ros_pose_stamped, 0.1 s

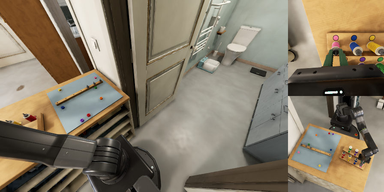R 601 422 92, 0 0 -100, -5 -100 0, 17. Base. Head -45 48. Camera -112 -53 576, 47 -47 -74, -71 -71 0
pose: {position: {x: 0.6010, y: 0.4223, z: 0.0922}, orientation: {x: 1.000, y: -0.026, z: -0.001, w: 0.000}}
gripper: {position: 0.0166}
base: {forward: 0.0000, left: 0.0000, turn_left: 0.000}
head: {pan: -0.787, tilt: 0.839}

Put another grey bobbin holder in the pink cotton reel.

pose: {position: {x: 0.6014, y: 0.4227, z: 0.0922}, orientation: {x: 1.000, y: -0.024, z: -0.001, w: 0.001}}
gripper: {position: 0.0346}
